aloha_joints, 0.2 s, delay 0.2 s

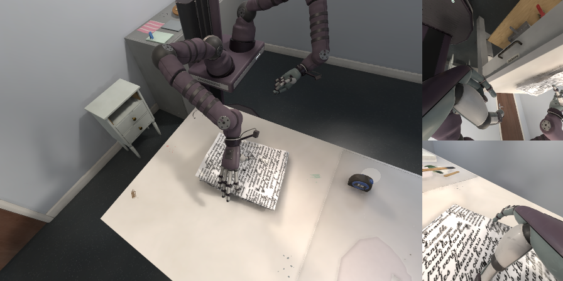R joints -84 -43 -109 96 71 -47 -77, 485 -666 950, 32 0 -95, 16 -99 5, 114, tips 17 -43 127, 21 115 139, 4 171 116, -18 161 111, -41 136 96. L joints -8 56 13 95 44 61 72, 430 -183 1013, -31 -92 24, 42 9 90, 16, tips 15 -19 139, 15 -65 141, 6 -35 80, -9 -32 70, -22 -32 62. Torso joints 593. Camera 664 -994 1754, -40 42 -81, 83 53 -13
[-0.143, 0.981, 0.231, 1.652, 0.761, 1.067, 1.259, 0.14, 0.015, -0.019, 0.139, 0.015, -0.065, 0.141, 0.006, -0.035, 0.080, -0.009, -0.032, 0.070, -0.022, -0.032, 0.062, -1.462, -0.755, -1.910, 1.667, 1.232, -0.821, -1.342, 1.00, 0.017, -0.043, 0.127, 0.021, 0.115, 0.139, 0.004, 0.171, 0.116, -0.018, 0.161, 0.111, -0.041, 0.136, 0.096, 0.593]

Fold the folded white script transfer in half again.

[-0.144, 0.981, 0.231, 1.651, 0.762, 1.066, 1.260, 0.14, 0.014, -0.020, 0.140, 0.015, -0.065, 0.141, 0.006, -0.035, 0.080, -0.009, -0.032, 0.070, -0.022, -0.033, 0.062, -1.477, -0.829, -1.961, 1.679, 1.114, -0.808, -1.267, 1.00, 0.017, -0.043, 0.127, 0.022, 0.115, 0.139, 0.004, 0.171, 0.116, -0.018, 0.161, 0.111, -0.041, 0.136, 0.096, 0.593]
